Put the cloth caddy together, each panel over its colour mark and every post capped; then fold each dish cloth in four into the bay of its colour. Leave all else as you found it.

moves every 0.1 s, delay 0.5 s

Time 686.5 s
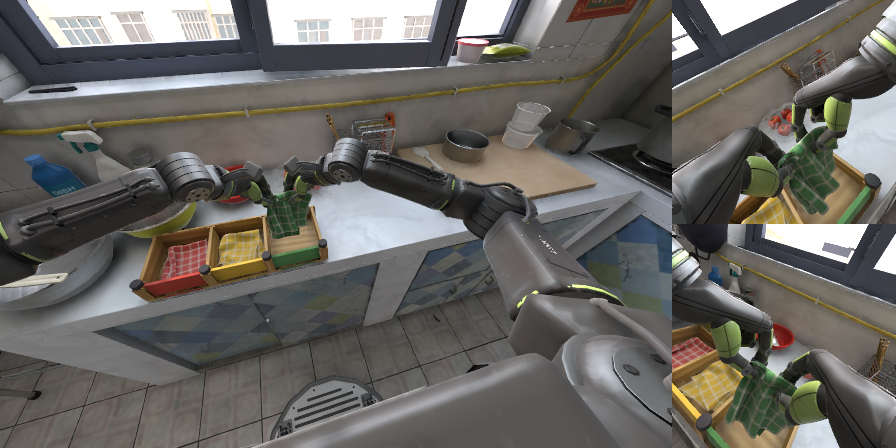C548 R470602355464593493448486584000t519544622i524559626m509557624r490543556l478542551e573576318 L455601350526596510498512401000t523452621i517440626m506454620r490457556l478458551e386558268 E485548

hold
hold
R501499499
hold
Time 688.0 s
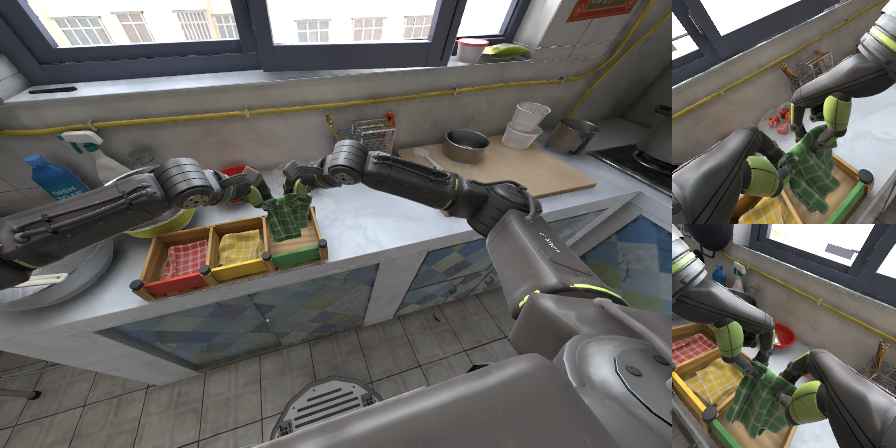C548 R472602351465594494447486584000t519544622i524559626m509557624r490543556l478542551e575576317 L456602346527596510498512401000t523452621i517440626m506454620r490457556l478458551e385559266 E485548

R506501478 L505501479e495499494
R505504481 L505503481
R504507484 L504506484
R504511487 L503512487
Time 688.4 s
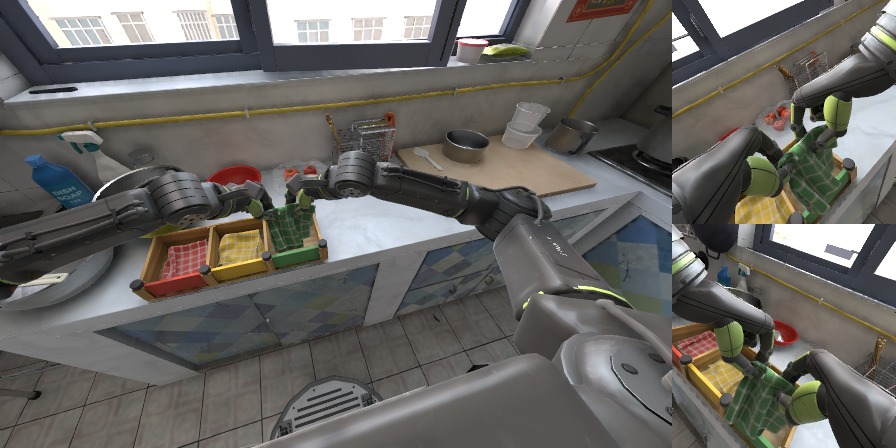C548 R474602342465594494447486584000t519544622i524560626m509556624r490543556l478542551e579577316 L459602337527596511498512401000t523452621i517440626m506454620r490457556l478458551e382560263 E485548

R503514491 L503514491
R502515494 L502515494
R502515496 L501516496
R501516499e502505497 L500517499
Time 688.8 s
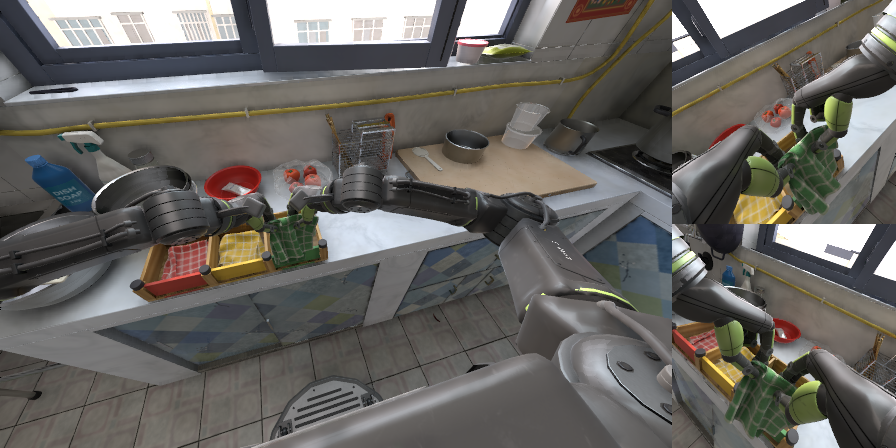C548 R476605333465594494447486584000t519544622i524560626m509557624r490543556l478542551e582579314 L461604329527596511498512401000t523452621i517440626m506454620r490457556l478458551e381561261 E485548

R500516502 L499517501
R499514505 L499515504
R498514506 L499514506
R498512509 L498512509
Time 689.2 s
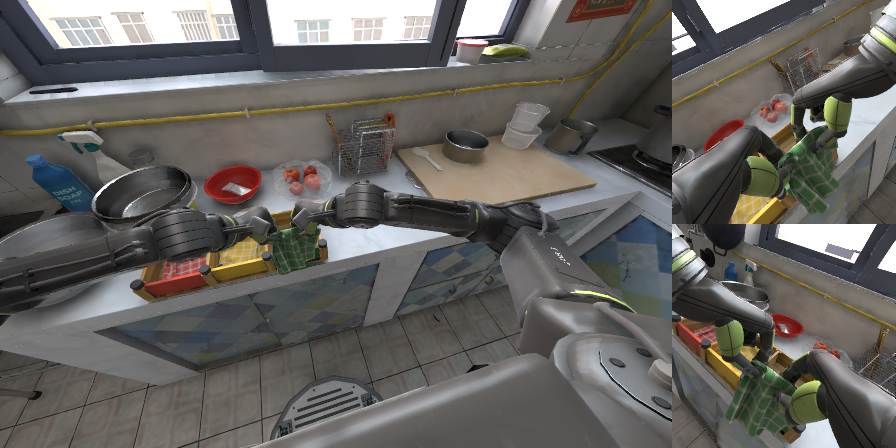C548 R477611331465594494447486584000t519544622i524560626m509557624r490543556l478542551e583583312 L462610326527596510498511401000t523452621i517440626m506454620r490457556l478458551e381565260 E485548

R497510511 L497510511e502501503
R496508513 L496508513
R496507515 L495507514
R497507515 L495507514
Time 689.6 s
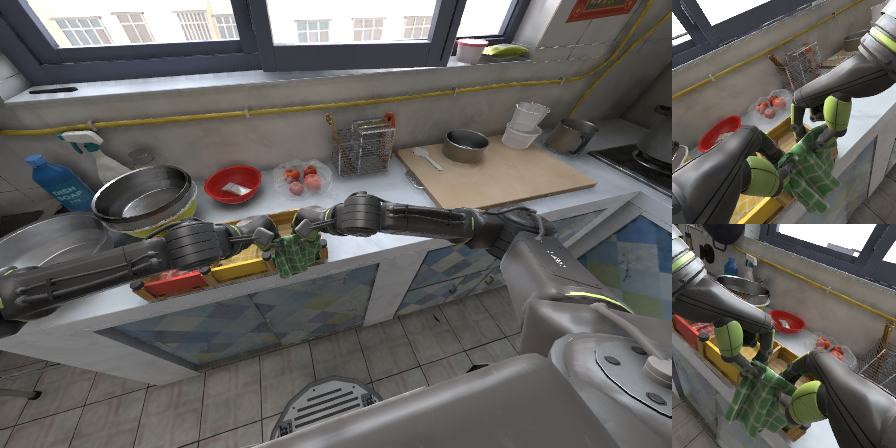C548 R477618333466594493447486584000t519544622i524559626m509557624r490543556l478542551e583585311 L462617328527596510498511401000t523452621i517440626m506454620r490457556l478458551e381569260 E485548

R497506514 L495507514
R497506515 L495508515
R497506516 L496508516
R497506515 L495507515
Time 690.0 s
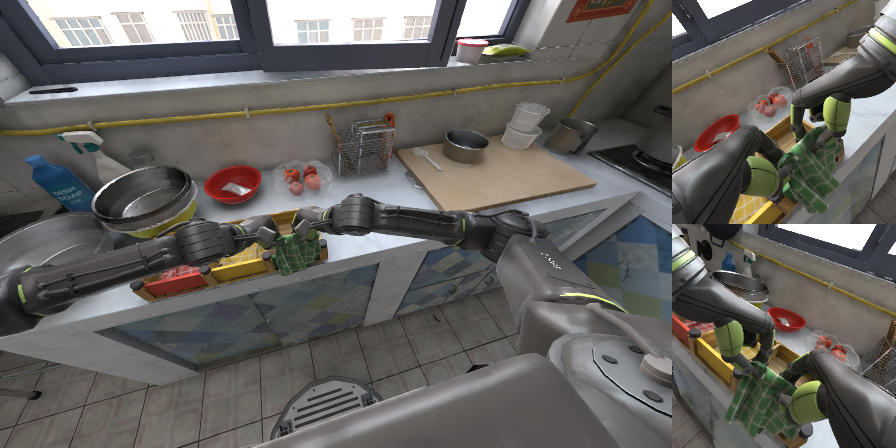C548 R475622339466594493447486584000t519544622i524559626m509557624r490543556l478542551e581586311 L460622334527596510498511401000t523452621i517440626m506454620r490457556l478458551e383570262 E485548

R497506514 L495506514
R497506513 L496506513
R497506513 L496507513
R497506513e492498504 L496507513e506500507
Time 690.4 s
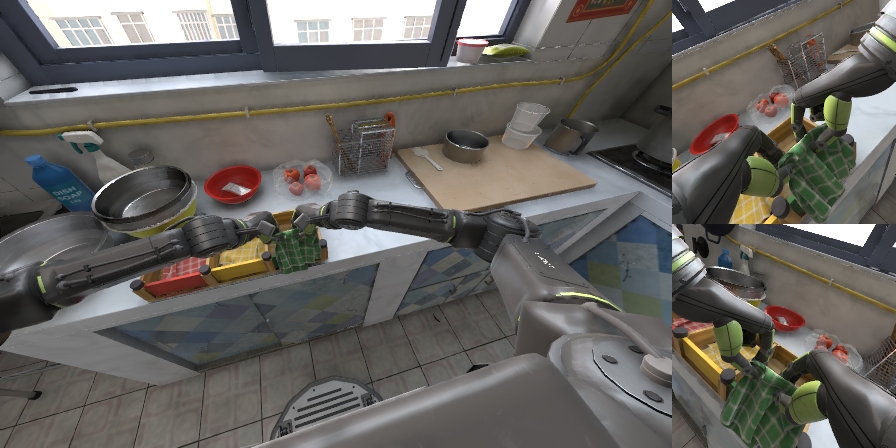C548 R473626346466594493447486584000t519544622i524560626m509557624r490543556l478542551e578587312 L458625341527596510497511401000t523452621i517440626m506454620r490457556l478458551e385571264 E485548

R497506513 L496506512e506499507
R498506513 L497506512
R498506512 L497507512
R498505511 L497507511
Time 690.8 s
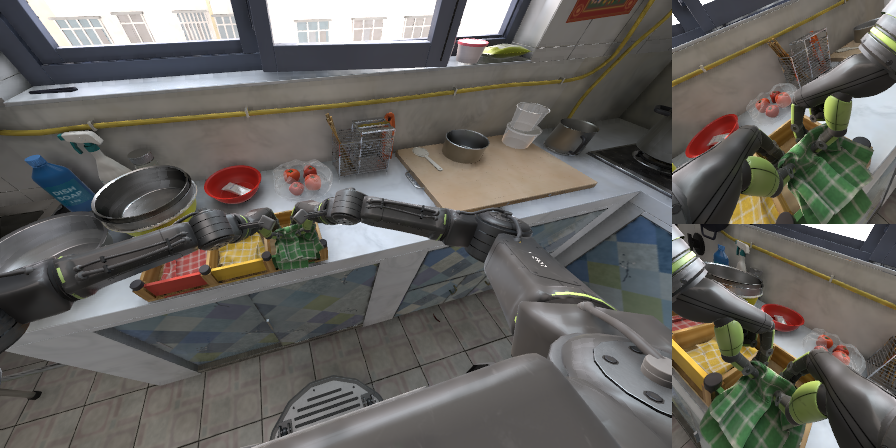C548 R471629352466594493447486584000t519544622i524560626m509557624r490543556l478542551e575588313 L456629347527596510497511401000t523452621i517440626m506454620r490457556l478458551e387573266 E485548

R498504511 L497505510
R498504511 L497505510
R498504510 L497505509
R498503510 L497504509
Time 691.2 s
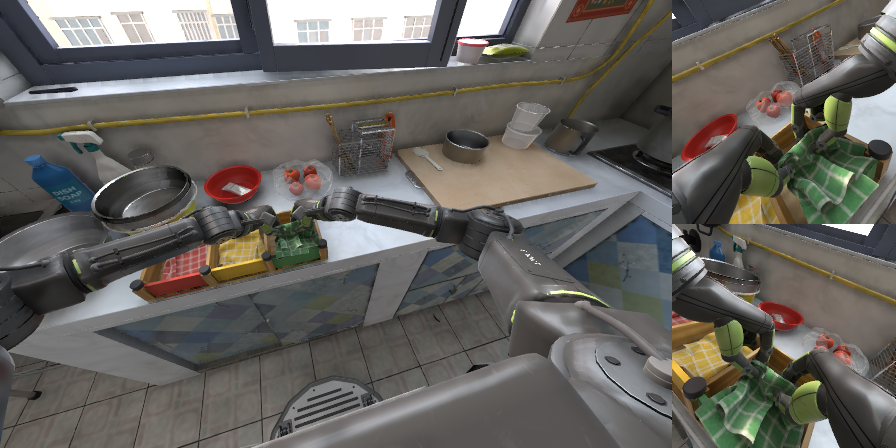C548 R470632358465594493447486584000t519544622i524560626m509557624r490543556l478542551e572587314 L455632353527596510497511401000t523452621i517440626m506454620r490457556l478458551e390573269 E485548

R498503509 L497504508
R499504509 L498504507
R499504508 L498504507
R498503507 L497504507
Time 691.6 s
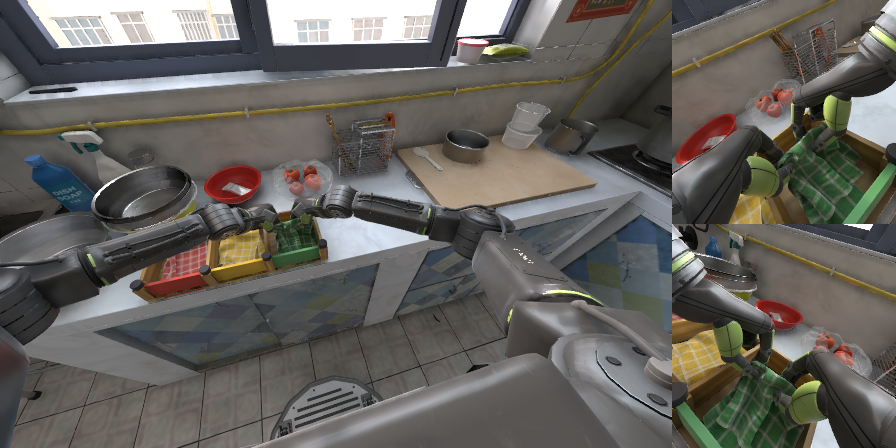C548 R469635363466594493447486584000t519544622i524560626m509557624r490543556l478542551e569588315 L454635358527596510497511401000t523452621i517440626m506454620r490457556l478458551e392574271 E485548

R499504506 L498505506
R499504504 L498504505
R499503503 L498504503
R499501502 L499502502
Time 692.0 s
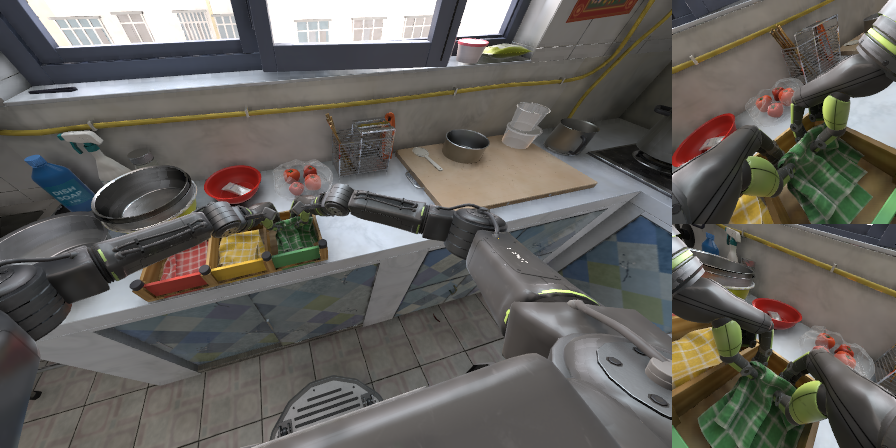C548 R467638367465594493447486584000t519544622i524560626m509557624r490543556l478542551e566588315 L452637362527596510497511401000t523452621i517440626m506454620r490457556l478458551e394574272 E485548

R500500501 L499501501
R500499500
R501499500
hold
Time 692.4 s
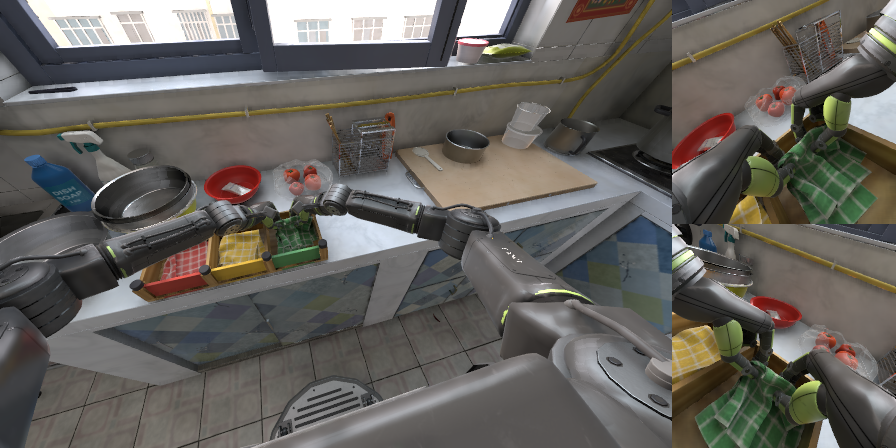C548 R467640369465594493447486584000t519544622i524560626m509557624r490543556l478542551e564588315 L451639364527596510498511401000t523452621i517440626m506454620r490457556l478458551e396575274 E485548

hold
hold
R501498498t500526487
R502498497t499518492i497485495m496489495r500499502l500499501
Rt497502499i499495498m497497498r500498507l501499503
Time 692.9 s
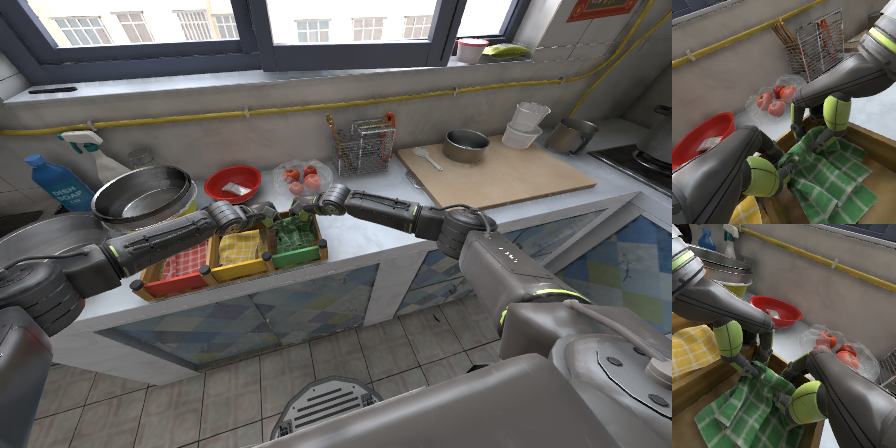C548 R467640370465594494447486584000t519544622i524560626m509557624r490543556l478542551e563589315 L451640365527596510498511401000t523452621i517440626m506454620r490457556l478458551e396576274 E485548

R501498498t496490502i500500499m498504500r500498506l501497506
R501498497t496486502i500503499m500507500l501498507 L500499499
Rt496485502i500505500m500509501r500500502
R501497497t499492501i500504500m500504501r500500502
R501493497t500498500r500500502l500500501
R501490497r500500502
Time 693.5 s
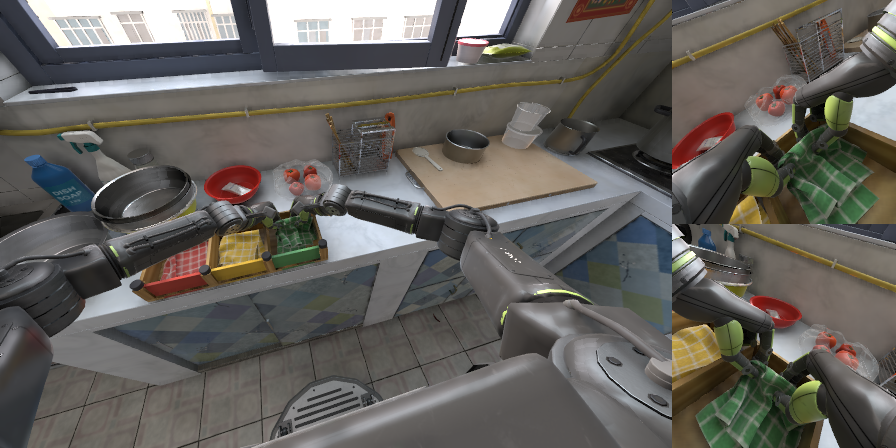C548 R467640369465594494447486584000t518543622i524560626m506557624r490541560l478541553e564589315 L451640365527596510498511401000t523452621i517440626m506454620r490457556l478458551e396576274 E485548

R501488498r500500502
R502488498t500499500i500501500m500502500
R503487498 L501497498
R503487498 L501495498
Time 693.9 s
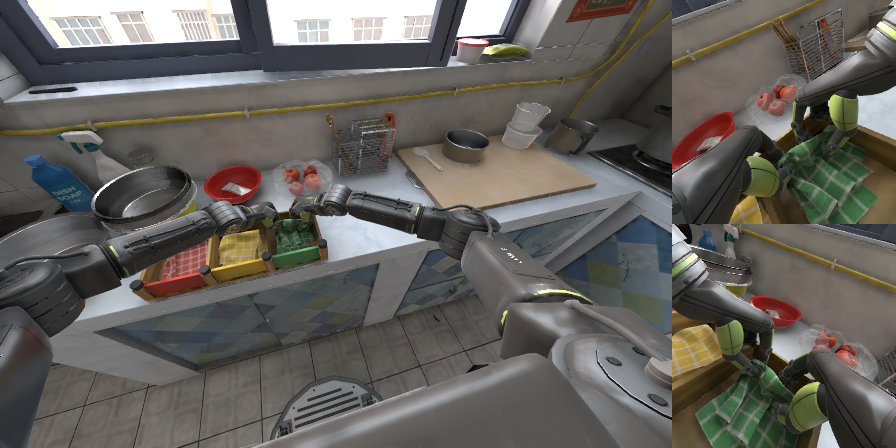C548 R467639369465594494447486584021t515528624i524564625m507565625r490540564l479539559e565588315 L451640365527596510498511401000t523452621i517440626m506454620r490457556l478458551e396576274 E485548

R505488498499500501500e506492502 L501490496500500501500e498493501
R508489497499501501500 L502487494e497490501
R513488497498501502500 L502484493500499501500
R516488498498501503500t500497500i500503500m500502500 L503484492499499502500
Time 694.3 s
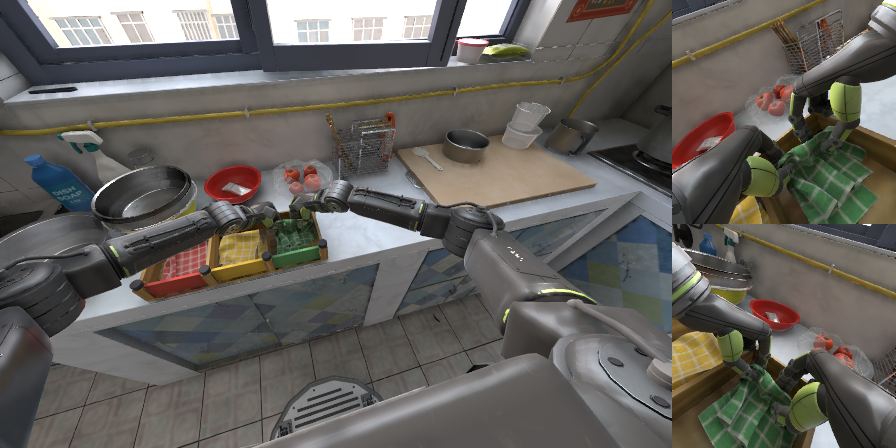C548 R468635368465594494447486584021t515529624i524565625m506565625r490540566l479539559e566587316 L451640365527596510498511401000t523452621i517440626m506454620r490457556l478458551e396575274 E485548

R518490499498501504500 L504483492
R518491498498501504500 L503482493500499501500
R518491498497501503500 L502481492499499501500
R517490498497501503500t500498500i500502500m500502500 L502479491499499502500
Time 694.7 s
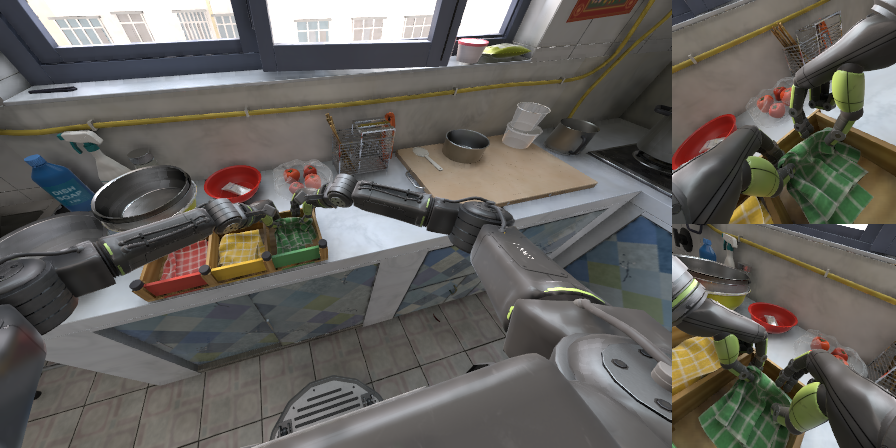C548 R471630368464593493448486584023t515528624i524565625m507566625r490540566l479539559e571584316 L452635363526596510498511401000t523452621i517440626m506454620r490457556l478458551e395572273 E485548

R516489498498501503500 L503478491
R516490498498501503500 L504478491499499502500
R516490497497501504500 L503477491499499502500
R517490497497501504500 L503476491499499502500e498485500
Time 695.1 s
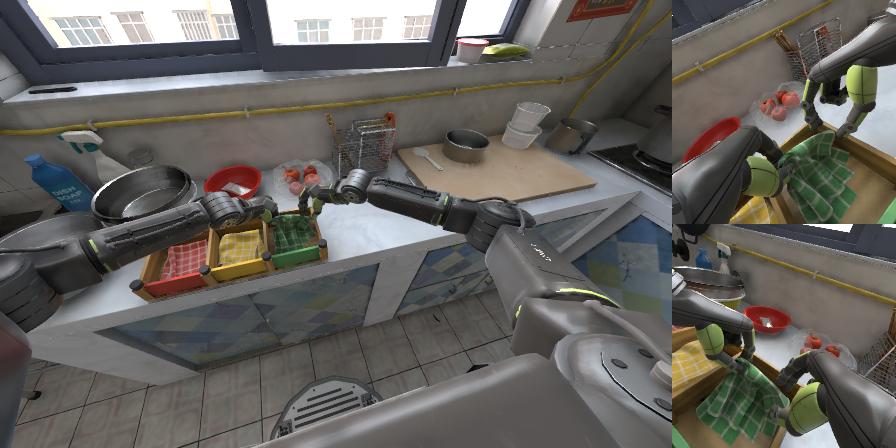C548 R478626367459591491450486586028t515525624i524568625m507568625r490540566l479539559e578582314 L453629360524597510499511401000t523452621i517440626m506454620r490457556l478458551e392569273 E485548

R517490494497502505500 L503476490499498501500e499484501
R515490491496502507500t500497500i500503500m500503500 L504476490499498502500
R514491489495502507500 L504477490
R513490488496503507500m500503500 L505477490499499501500
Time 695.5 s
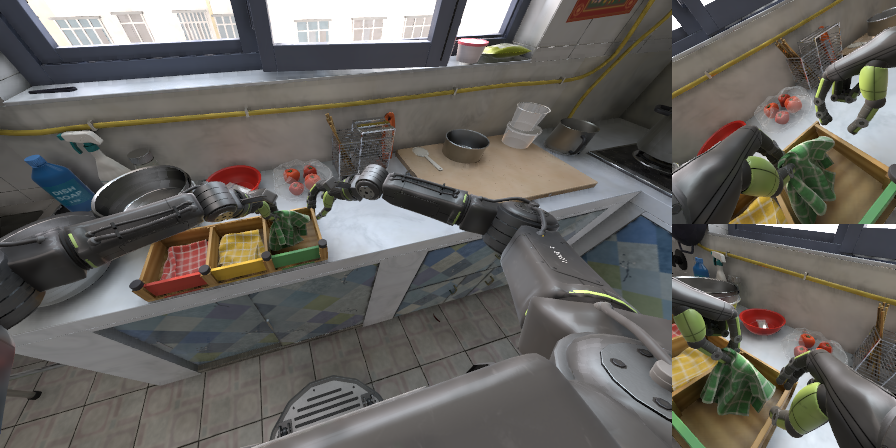C548 R485622367455588488452487587031t515524624i524570625m507570625r490540566l479539559e585581311 L454620357521597509500509400000t523452621i517440626m506454620r490457556l478458551e391564272 E485548

R512492487496503508500 L504480489499499501500
R512492487495502508500 L504482486
R513491487495502508500 L505485484
R513490488496503508500 L505487483
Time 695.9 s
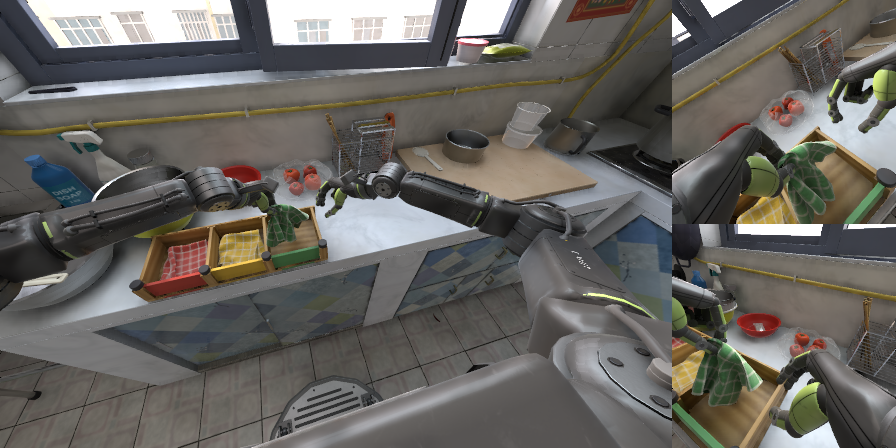C548 R491618364447583485456488589034t515522624i524571625m507571625r490540566l479539559e593580307 L455609353518598509503508400000t523452621i517440626m506454620r490457556l478458551e390557272 E485548

R513491488496503508500e515494488 L505487482
R512492488496502508500 L505486483
R509493490496502506500 L504489486
R505495493497501504500 L502493491
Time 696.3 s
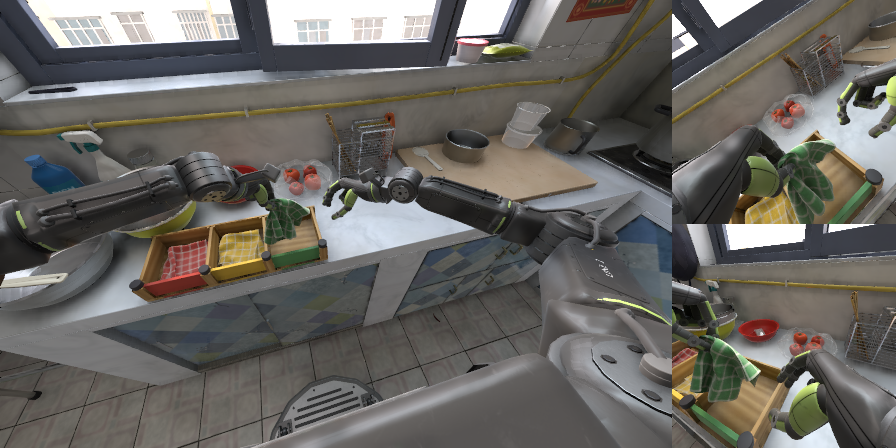C548 R497614359437576481461490591037t514521624i524573625m507573625r490540566l479539559e601579302 L457601348517598508503507400000t523452621i517440626m506454620r490457556l478458551e389554271 E485548

L500496495
hold
hold
hold
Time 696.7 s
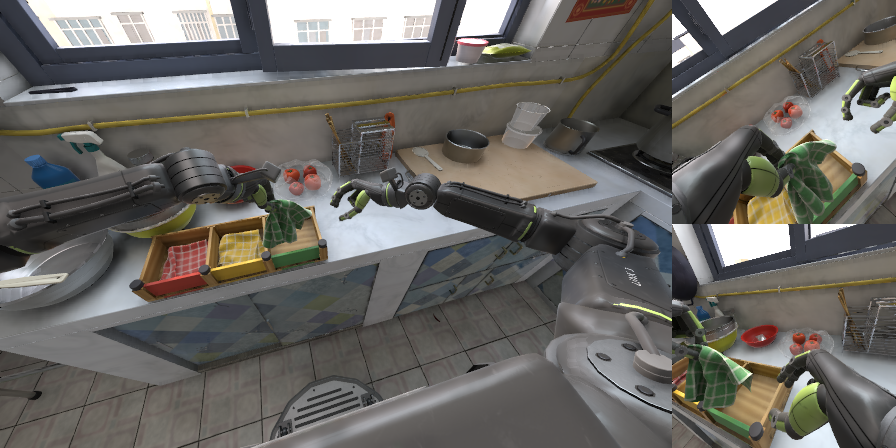C548 R502611355428566480466491593037t514521624i524573625m507573625r490540566l479539559e607577296 L460596341517598508503508400000t523452621i517440626m506454620r490457556l478458551e388551270 E485548

hold
hold
hold
R499499498
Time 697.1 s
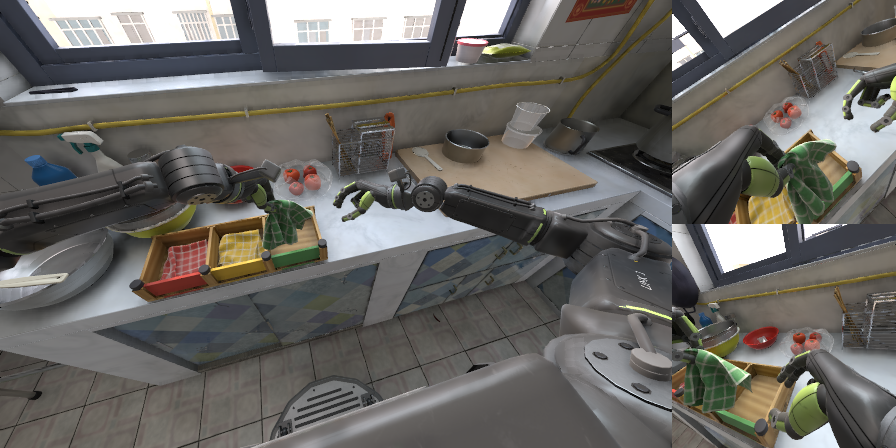C548 R503610354426564479466492594037t514521624i524573625m507573625r490540566l479539559e608577296 L460595340517598508503507400000t523452621i517440626m506454620r490457556l478458551e387551270 E485548

hold
hold
hold
hold
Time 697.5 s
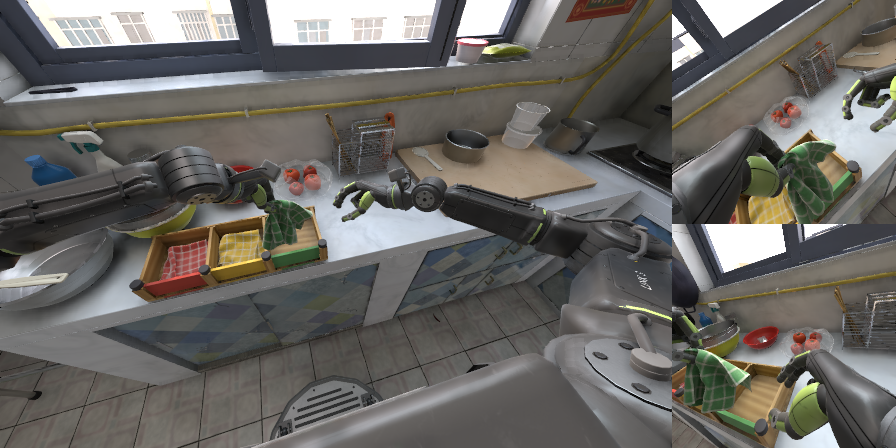C548 R503610354426564479466492594037t514521624i524573625m507573625r490540566l479539559e608577296 L460595340517598508503507400000t523452621i517440626m506454620r490457556l478458551e387551270 E485548

B501498500
B505491500
B511480500
L503500501500500501500 B516470500
B521462500
B525454500
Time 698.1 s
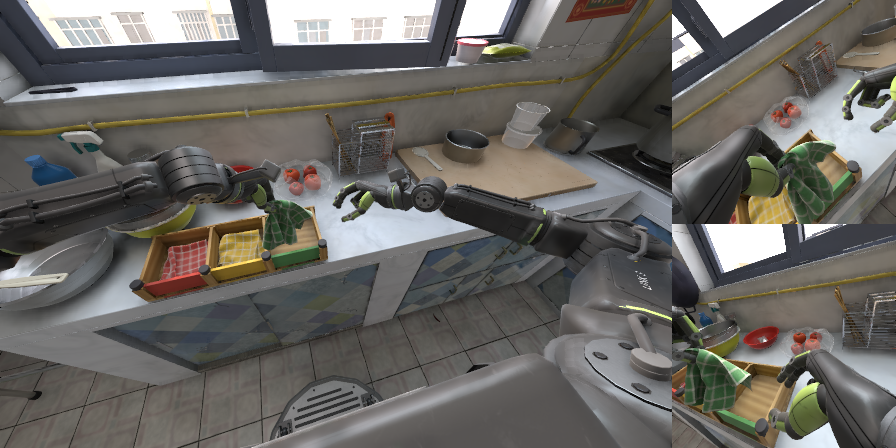C548 R503610354426564479466492594037t514521624i524573625m507573625r490540566l479539559e608577296 L460595340517598508503507400000t523452621i517440626m506454620r490457556l478458551e388551270 E485548

L501499500 B529448500
B531444500
B532442500
B531442501
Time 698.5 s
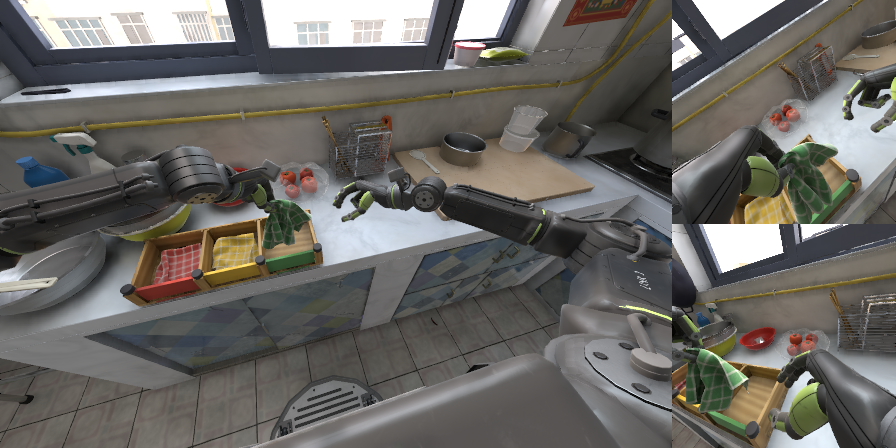C548 R503610354427565479466492594037t514521624i524573625m507573625r490540566l479539559e611577299 L461595340517598508503508400000t523452621i517440626m506454620r490457556l478458551e391551273 E485548

R500498498 B530444500
B529447500
B526453500
B522460501
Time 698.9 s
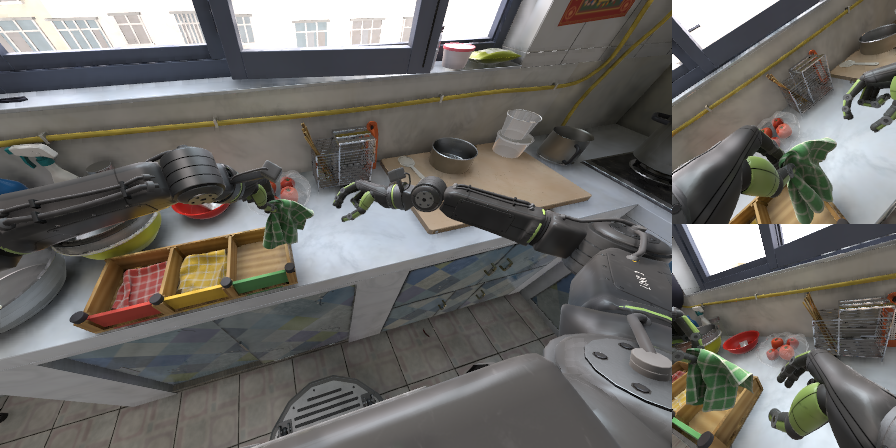C548 R503610354426564479466492594037t514521624i524573625m507573625r490540566l479539559e608577296 L460595340517598508503507400000t523452621i517440626m506454620r490457556l478458551e388551270 E485548

B517469500
B512478500
B506488500
hold
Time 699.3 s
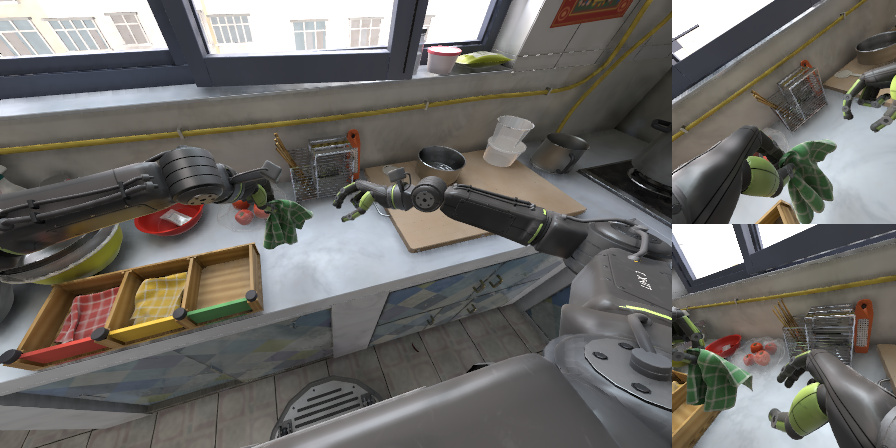C549 R502610353426564479466492594037t514521624i524573625m507573625r490540566l479539559e609577297 L460595340516598508503507400000t523452621i517440626m506454620r490457556l478458551e389551271 E485548

hold
hold
hold
hold
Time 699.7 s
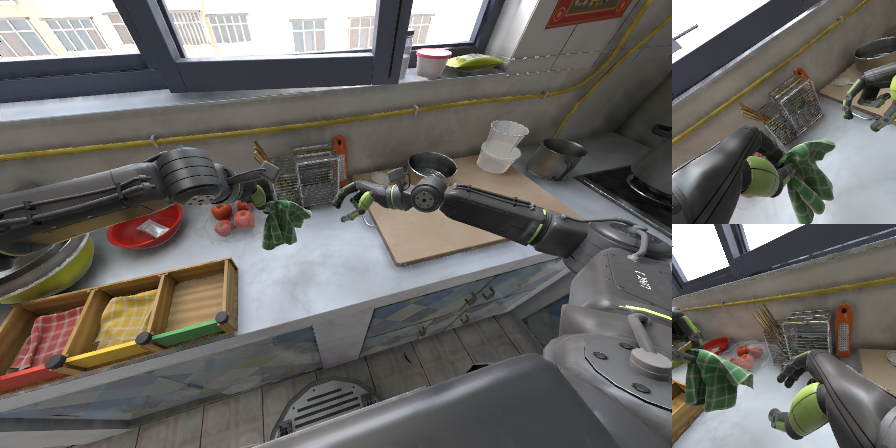C549 R502610353426564479466492594037t514521624i524573625m507573625r490540566l479539559e607577295 L459595339516598508503507400000t523452621i517440626m506454620r490457556l478458551e386551268 E485548

hold
hold
hold
hold
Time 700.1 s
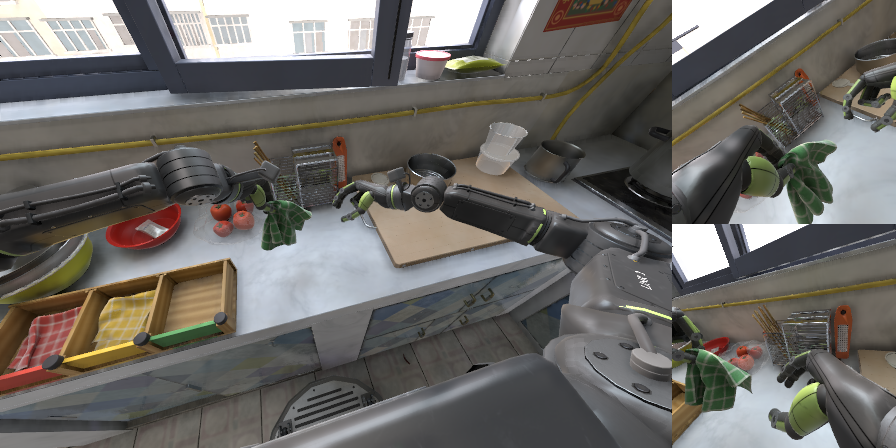C548 R503609354426564479466492594037t514521624i524573625m507573625r490540566l479539559e609577296 L460595340517598508503508400000t523452621i517440626m506454620r490457556l478458551e388551270 E485548

hold
hold
hold
hold
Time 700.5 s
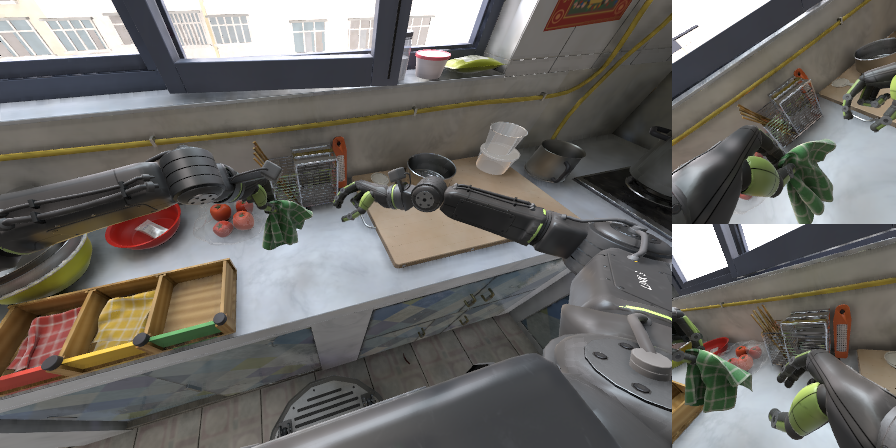C548 R503610353426564479466492594037t514521624i524573625m507573625r490540566l479539559e608577295 L460595340516598508503507400000t523452621i517440626m506454620r490457556l478458551e387551270 E485548

hold
hold
hold
hold
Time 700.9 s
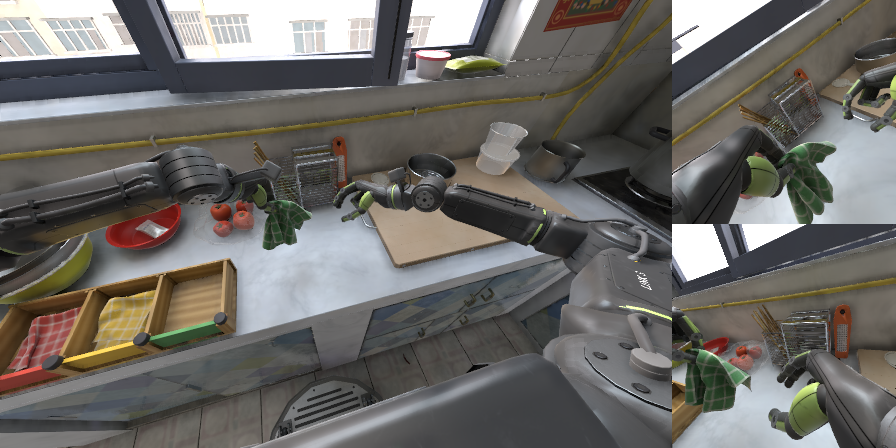C548 R503610354426564479466492594037t514521624i524573625m507573625r490540566l479539559e608577296 L460595340517598508503507400000t523452621i517440626m506454620r490457556l478458551e387551270 E485548

hold
hold
R499499498500500501500 L500498499500502500500
R499499498499500502500 L500498499500504500500
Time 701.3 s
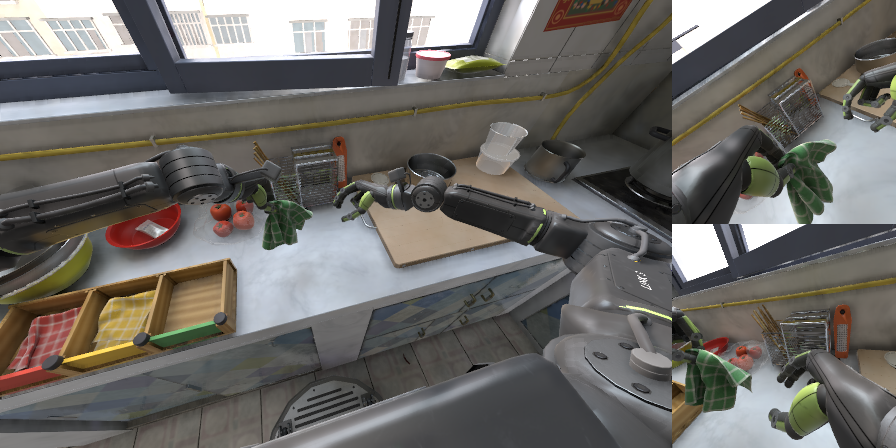C548 R503610354426564479466492594037t514521624i524573625m507573625r490540566l479539559e608577296 L460595340517598508503507400000t523452621i517440626m506454620r490457556l478458551e388551270 E485548

R500500497499500504500 L500496500500507500500
R500501496498500506500 L500495500500510500500
R499502495497500508500 L500494500500513500500
R499502494497500509500 L500494501500516499500
R499502494497501509500 L501493501501516499500
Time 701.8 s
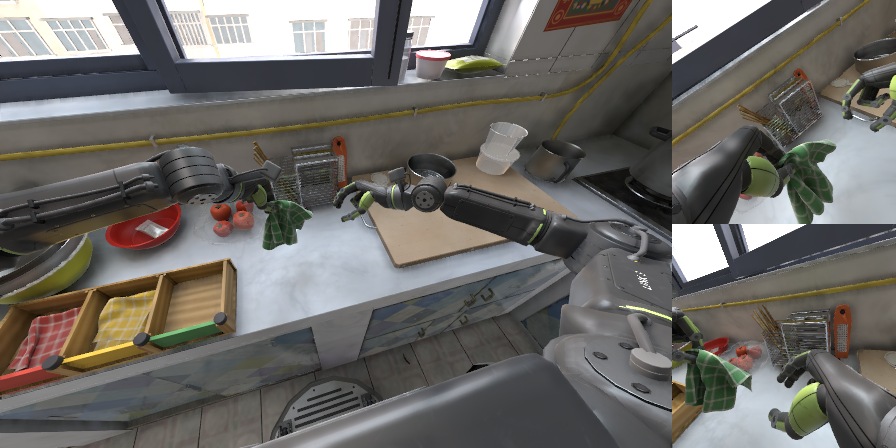C548 R502610353426563479466492594037t514521624i524573625m507573625r490540566l479539559e608577295 L460595340517598507501507400000t523452621i517440626m506454620r490457556l478458551e387551269 E485548

R499501495497501509500 L501493501501516500500
R499501494498500510500 L500492501500516500500
R499502494498500510500 L500493501500516499500
R499502495497500509500 L501493500500516499500
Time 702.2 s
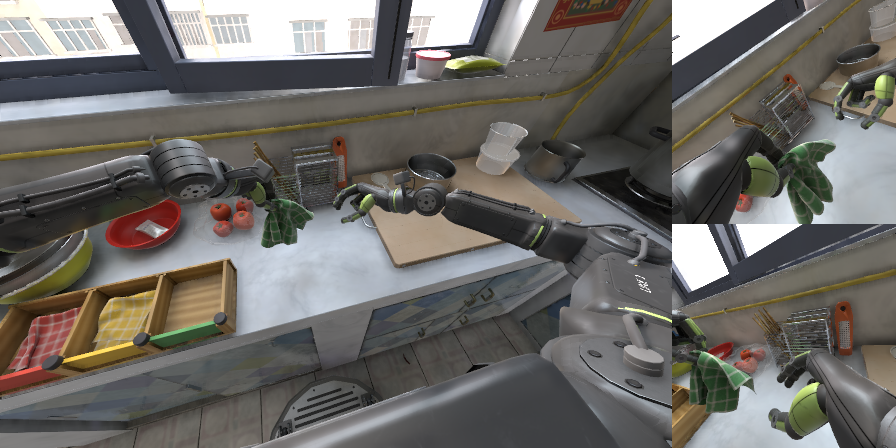C548 R502610352420555477467492594037t514521624i524573625m507573625r490540566l479539559e609580293 L460594340517598504485507401000t523452621i517440626m506454620r490457556l478458551e386551268 E485548

R498501495497500509500 L501494500500516500500
R499501495497500510500 L501494500500516500500e505501506
R499502494497500510500t501497500i500502500m500502500 L501494501500516500500e505501505
R499502494497501509500 L501493501501516500500
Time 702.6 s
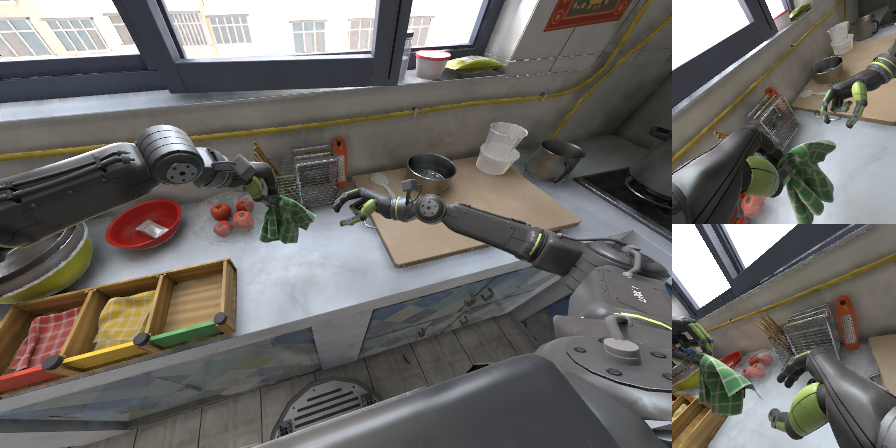C548 R502611350413542475469491595037t514521624i524573625m507573625r490540566l479539559e609587289 L461591341518598500462507408000t523452621i517440626m506454620r490457556l478458551e386551268 E485548

R499503493497500509500i500502500 L501494500500516500500
R499500494497500510500 L501491501500516500500
R499503495497500509500 L501494501500516500500
R499502496497501508500 L501494501500515500500
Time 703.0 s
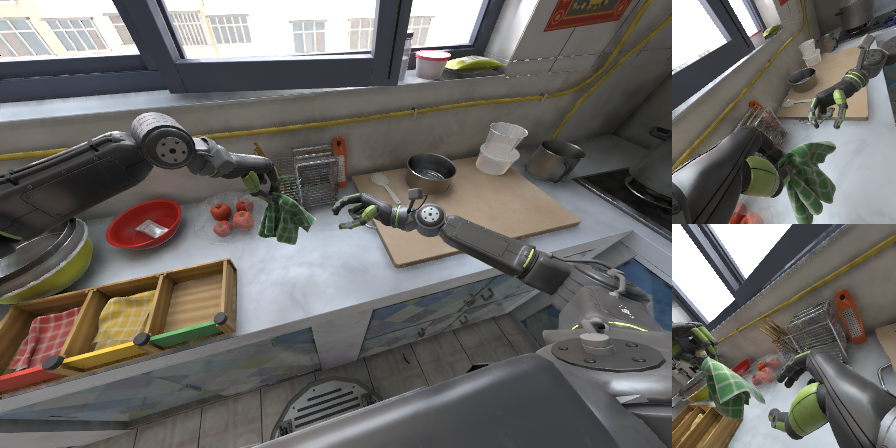C548 R502612348408528474470492595037t514521624i524573625m507573625r490540566l479539559e606598283 L462589342518598495441507420000t523452621i517440626m506454620r490457556l478458551e387553270 E485548

R499501495498500507500 L500495501500512500500
R499500496498500505500 L500496500500508500500
R499500497499500503500 L499497499500505500500
L499498498500503500500
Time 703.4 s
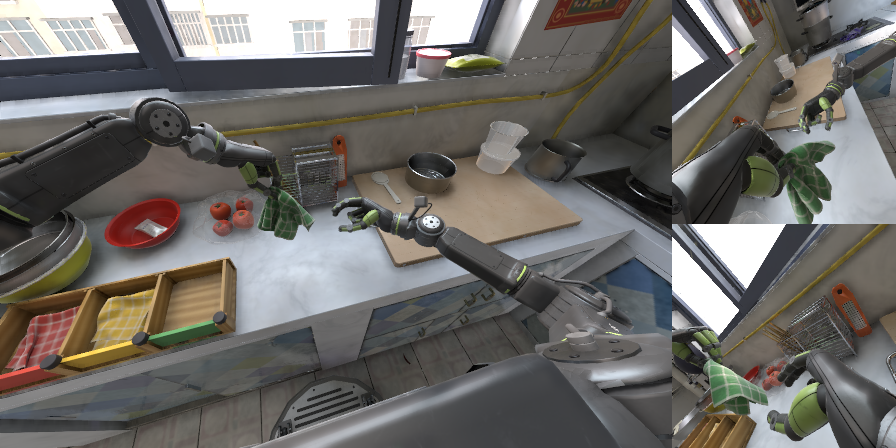C548 R501611346405514473472492596042t515518624i524575625m507575625r490540566l479539559e603605278 L462585343517598491424507436000t523452621i517440626m506455620r490457556l478458551e391553274 E485548

R499499498500500501500
hold
R500499499
hold
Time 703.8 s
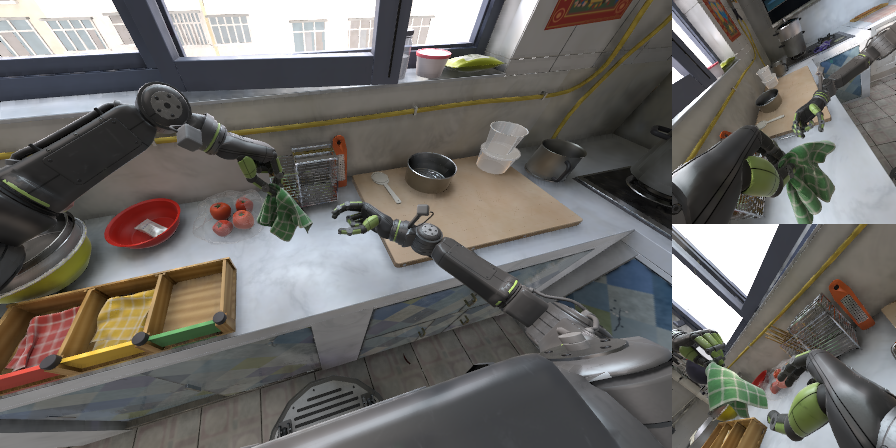C548 R501612345404504473473493596042t515518624i524575625m507575625r490540566l479539559e600610275 L462583343515598489414507450000t523452621i517440626m506455620r490457556l478458551e394554276 E485548

hold
hold
hold
hold
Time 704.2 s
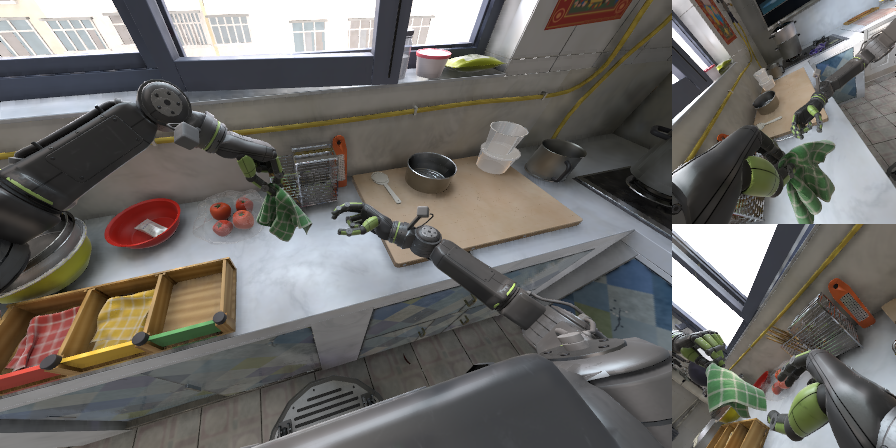C548 R501612345404503473473493596042t515518624i524575625m507575625r490540566l479539559e600610274 L462583343515598489414507450000t523452621i517440626m506455620r490457556l478458551e394554276 E485548

hold
hold
hold
hold
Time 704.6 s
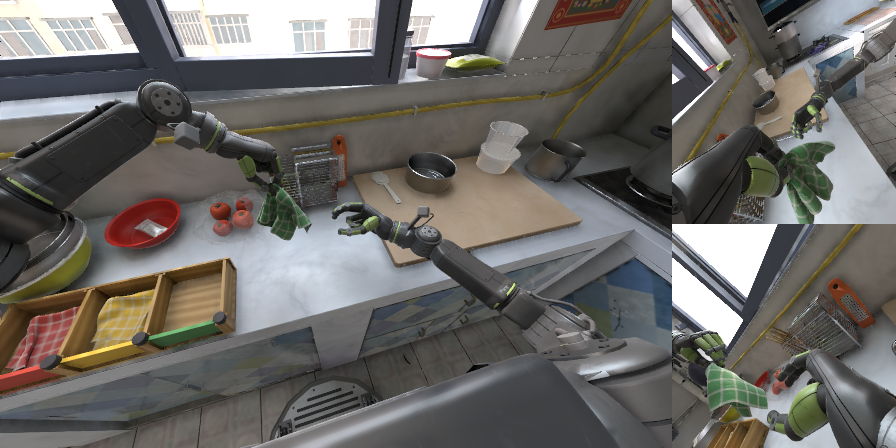C548 R501612345404503473473493596042t515518624i524575625m507575625r490540566l479539559e600610274 L462583343515598489414507450000t523452621i517440626m506455620r490457556l478458551e394554276 E485548

hold
hold
hold
hold
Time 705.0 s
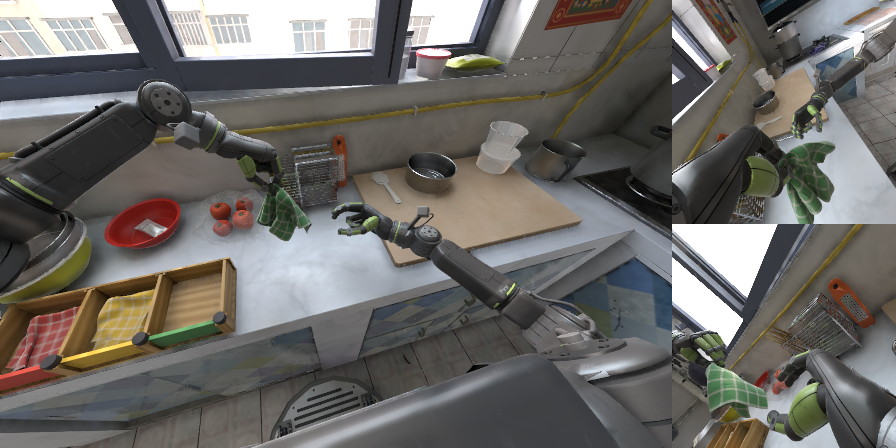C548 R501612345404503473473493596042t515518624i524575625m507575625r490540566l479539559e600610274 L462583343515598489414507450000t523452621i517440626m506455620r490457556l478458551e394554276 E485548

R499499498500502500500
R498499496500504500500
R497499493499507500500
R496498490499511500500
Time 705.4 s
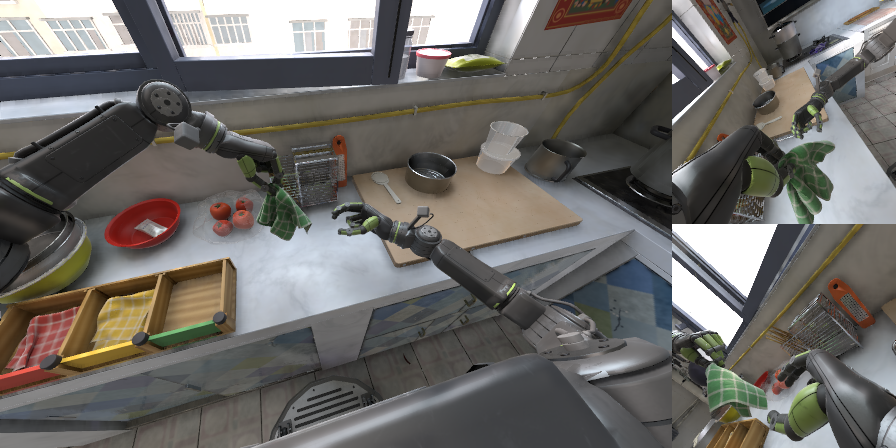C548 R501612345404503473473493596042t515518624i524575625m507575625r490540566l479539559e600610274 L462583343515598489414507450000t523452621i517440626m506455620r490457556l478458551e394554276 E485548

R495499488499514499500
R494499487499515499500i500501500
R494499487498516500500t500506500i500498500m500497499
R494499488498516500500t500502500m500498500
R494499487499516500500t500508499i500496500m500496499r500500499l500500499
